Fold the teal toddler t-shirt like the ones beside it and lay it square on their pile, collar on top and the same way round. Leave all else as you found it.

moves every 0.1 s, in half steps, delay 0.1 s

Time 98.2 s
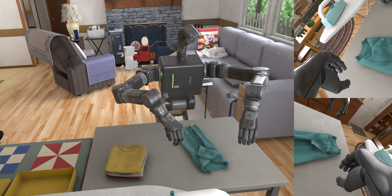C525 R523656466500600500586500448022t515528624i521565625m504566625r487566622l472568609e457626538 L601657465500600500544500590026t515474625i521433625m504433625r487432622l472430609e652614554

R502498516500504500500 L495498528500498500500t500504500
R502496524500506500500 L492498541l500499500
R503498534500506500500 L486496555500496500500
R501498543500508500500e470496518 L482498567500496500500
R502500549500510500500 L476498574498496501500
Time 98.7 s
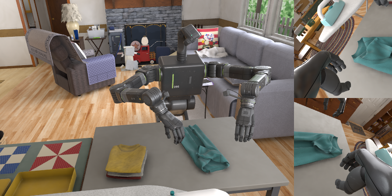C525 R524656472500600500583500445036t515522624i521572625m504572625r487573622l472575609e452626541 L598657475500600500541500591036t515479625i521428625m504428625r487427622l472425609e659613560

R503500553498510499500 L474498581498496501500e528490528
R507502558499508498500 L472500582500494500500e523488525
R507502560499508498500 L469502580500496500500e518490520
R507504560499508498500 L467502579499496502500
R508506562499506498500 L464502577
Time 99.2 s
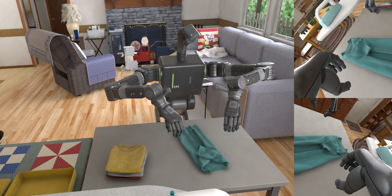C525 R525657487501600498578498438036t515521624i521572625m504572625r487573622l472575609e443626547 L591658497500600498538502593036t515479625i521428625m504428625r487427622l472425609e666611567

R510504563499506498500 L463502574498498501500
R511504565499504498500 L461504572498498501500
R511506567499504498500 L460504570498498501500e495492495
R513506567499502498500 L460504568e489488490
R515510573497500497500 L456508569498500501500e481494482
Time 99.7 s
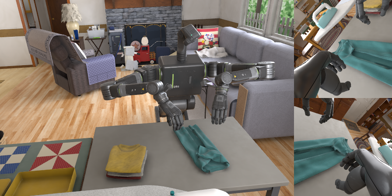C525 R528659504503600497575496434036t515521624i521572625m504572625r487573622l472575609e437627552 L580659516498600495535505594036t515479625i521428625m504428625r487427622l472425609e665609566

R517514580497500497500 L448514571496500501500e472496472
R518524584497500497500 L444522570495500503500e464502464
R518530584497500495500 L443530567495500503500
R518538576 L451538556496500501500
R514538552499500498500e497516503 L464540536
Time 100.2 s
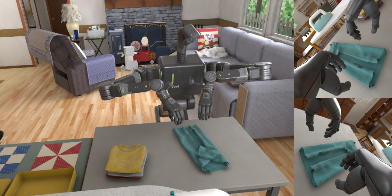C525 R533665525507600494575491434036t515521624i521572625m504572625r487573622l472575609e434631556 L566665534497600491535510593036t515479625i521428625m504428625r487427622l472425609e654611556

R510542530e499518502 L479544522498500501500
R506544515e499522504 L490544511
R504540509 L498538507
R503530505 L499530504
R502516501 L501518502
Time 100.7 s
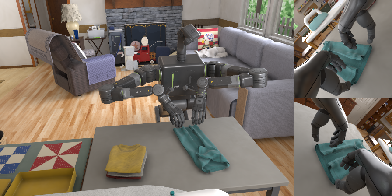C525 R535677531507600494575490434036t515521624i521572625m504572625r487573622l472575609e434636557 L562677538497599490535511593036t515479625i521428625m504428625r487427622l472425609e649619552

R500506500
R501498502498500499500
R501498502
R501498502
L501498502
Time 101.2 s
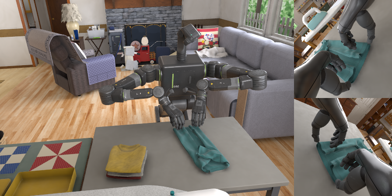C525 R535678531508599493574489434036t515521624i521572625m504572625r487573622l472575609e434637558 L562678538497599490535511593036t515479625i521428625m504428625r487427622l472425609e650619552

R501500502501500502500t500497501i500503501m500503500r500503500l500503500 L501502502t500503500i500497500m500497500r500498500l500498500
R499506502501498502500 L501508502502502499500
R498512501502498501500t500498500i500502500m500502500 L501510504i500498500
R498514501 L501512504502500501500
R499510502501500502500 L501508504502500501500
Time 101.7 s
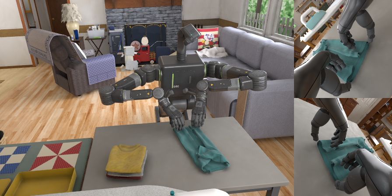C525 R534681531507600494575491435041t515519624i521575626m504575625r487576622l472577609e434638558 L562681538496600491536509593041t514481625i521425625m504425625r487425622l472423609e650621552

R499502502501500502500 L501504502
R501498502
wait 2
R501500504
R501504504 L501502504499500498500
R501506504 L501506504
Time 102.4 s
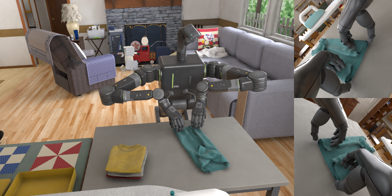C525 R534682531506600495575492435041t515519624i521575625m504575625r487576622l472577609e434638558 L562681538496600492536509593041t514481625i521425625m504425625r487425622l472423609e650622552

R501506502 L501506502
R502506501 L502506501
R502506501 L502506501
R501504502 L502506501
R501498502 L501498502
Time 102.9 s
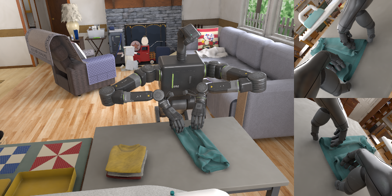C525 R534683531506600495575492435041t515519624i521575625m504575625r487576622l472577609e434639558 L562683538497600492536509593041t514482625i521425625m504425625r487425622l472423609e649623552

Lt501500500
hold
hold
hold
hold
hold
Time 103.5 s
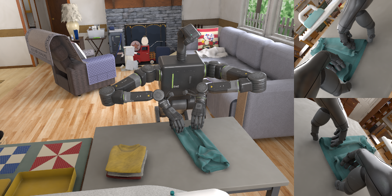C525 R534683531506600495575492435041t515519624i521575625m504575625r487576622l472577609e434639558 L562683538497600492536509593041t515482624i521425625m504425625r487425622l472423609e649623552

R501500502 L501502502
R501502502 L501504502
R501504502 L502506501
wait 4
R500504500498500499500t501503501i500497500m500496500r500496500l500497500 Lt500497500i500503500m500503500r500504500l500504500
Rt501505501i500495500m500495500r500495500l500495500 L501504502496500501500t500495500i500504500m500505500r500506500l500506500
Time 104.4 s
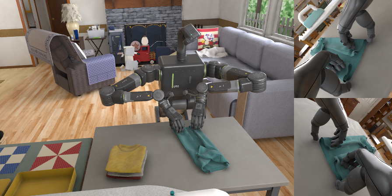C525 R534683532506600495575492435041t515519624i521575625m504575625r487576622l472577609e434639558 L562683538497600492536508593041t515481624i521425625m504425625r487425622l472423609e650623552

R501504502497500497500t500505500i500495500m500495500r500495500 L501504502494500502500i500504500r500506500l500506500
R500506500497500495500t500506500i500495500m500495500r500495500l500495500 L502504499494500502500t500495500i500504500m500505500r500506500l500505500
R500504500497500495500t501507500i500495500m500495500r500495500l500495500 L501504498494500502500t500495500i500504500m500505500r500506500l500505500
R500504500497500497500i500495500m500495500r500494500l500495500 Lt500495500i500504500m500505500r500506500l500505500
R502504499497500495500t501507500i500495500m500495500r500494500l501495500 L502506499494500502500t500494500i500504500m500505500r500506500l500505500
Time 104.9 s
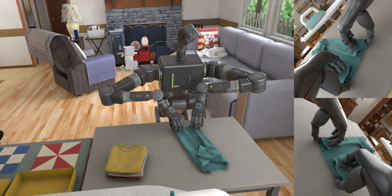C525 R534683532509599492575488435028t515523625i521567625m504566626r487567622l472569609e432640560 L562683539496599489536512593031t515478625i521432625m504433625r487435622l472433609e650624552

R502504499495500495500t500507500i500495500m500494500r500494500l501494500 Li500505500m500505500r500506500l500505500
R500504500t500507500i500494500m500494500r500494500l500495500 L502504499494500502500t500494500i500505500m500505500r500506499l501505500
R500504500497500497500t500507500i500494500m500494500r500494500l500495500 L502504499495500503500t500493500i500505500m500505500r500507499l501505500
R500504500497500495500t500507500i500494500m500494500r500494500l500495500 L502504499495500503500t500493500i500505500m500505500r501506500l500505500
R500504500497500495500t500507499i500494499m500494499r500494500l500495500 L502504499494498502500t500494500i500505500m500505500r501505500l500505500
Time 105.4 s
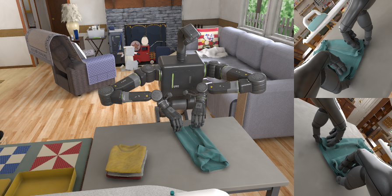C525 R534683532512599489575484436011t515532625i521558626m504558626r487558622l472561609e431641562 L562683539494599485536516592017t515472625i521439625m504441625r487445621l473441609e650625552

R500504500497500497500t500507499i500494499m500494499r500494500l500495500 L502504499494498502500t500494500i500505500m500505500r500505500l500505500
R500502500497500497500t500506500i500494500m500494500r500494499l500495500 L502504499494500502500t500494500i500505500m500505500r500505500l500505500
R500504500495500497500t500506500m500494500r500494499l500494500 L502504501494500502500t500494500i500505500m500506500r500504500l500505500
R500504500497500497500t500505499i499493498m500493499l500494500 L502504501494500502500t500494500i500506500m500506500l500505500
R500506500497500497500t501511497i499493498m500495498 Lt500493499i500506499m500506499
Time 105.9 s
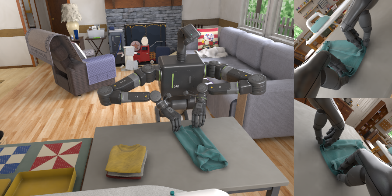C525 R534683532516598486574479436002t515536626i522554627m504552627r487549621l472552610e430641564 L562683539493598480535521591001t515463625i521445626m504448626r488453622l472449609e650627552

R500506500t502521493i499488496m501493496 L502506499498500501500t500492499i500508498
Rt503529489i498485494m501491495 Lt501491497i499506498
R500504500t503530488i498484494 L502506499t502482494i499510496m501506497
Lt503474489i498515494m501509495
Lt503472488m501510495
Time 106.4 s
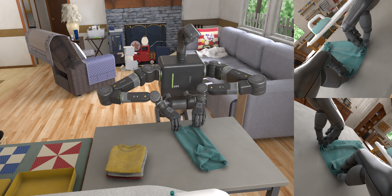C525 R534683532517597485574477437000t515537626i522552626m503553627r487547621l472549609e429642565 L562683539492597479535523591000t515463625i521450626m504449627r488453622l472451609e650628552

Rm502489495 Li498514494
Rt503530488 L502504499
hold
Ri496484493
hold
Lt503473489
hold
R501500498 L502500499
R501496496 L502496499
R503488495500502500500 L503488497
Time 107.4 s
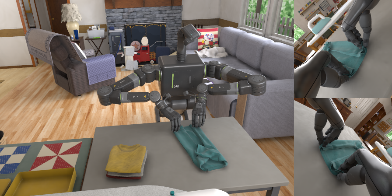C525 R534683531517597485574478437000t515538626i522552626m503553628r487547621l472549609e429641565 L562683538492597479535522591000t515461625i523450625m504451626r488453622l472451609e650627552

R503480495 L505480495
R502474493 L504474493
R503472489500500500500 L504470491501500502500t503472489
R505468486 L505468486
R506466482 L506466482
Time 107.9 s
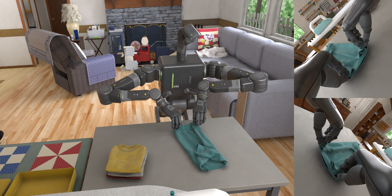C525 R535676528517597485573478436000t515538626i522552626m503553628r487547621l472549609e430639562 L563676535492597479535522591000t515461625i523450625m504451626r488453622l472451609e653623554

R507462478 L507462478e509466510
R507460473 L508460475e509464512
R507462471501500502500 L509462471
R508464469 L508464469502500499500
R510466468 L508466469
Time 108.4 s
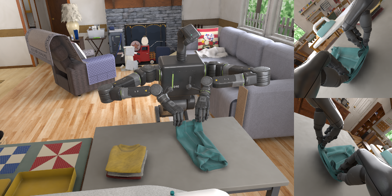C525 R537667521516598486574478436000t515538626i522552626m503553628r487547621l472549609e433634557 L565667528492598480535522591000t514461625i523450625m504451626r488453622l472451609e656615557

R510468466 L510468466
R510470466502500501500 L509472464
R509474464 L509474464502498499500
R509476463e520482480 L511476464
R509478463502500501500 L511476462502500499500e504484507
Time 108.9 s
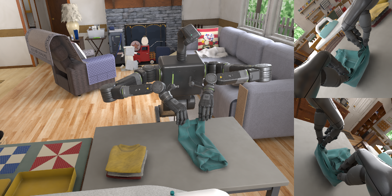C525 R539660511516598487574480435000t515538626i522552626m503553628r487547621l472549609e438630552 L567659518493598481534520592000t514461625i523450625m504451626r488453622l472451609e658611559

R510476460502500501500 L510476460504500501500e502484506
R512478458502502501500 L512478458504500501500e501488504
R512482458503502503500 L512482458504500501500
R511482456503500503500 L513482455
R512484458502500501500 L512486458504500499500
